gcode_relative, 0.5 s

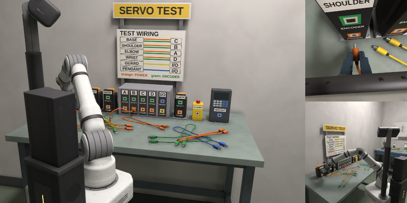R 507 579 63, 50 17 -85, 32 -95 0, 14. Base. Camera -670 -654 557, 84 47 -27, 49 -87 2

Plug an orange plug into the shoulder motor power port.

G91 G1 X13.4 Y4.3 Z0.0 A0.0 B0.0 C0.0 S0.0
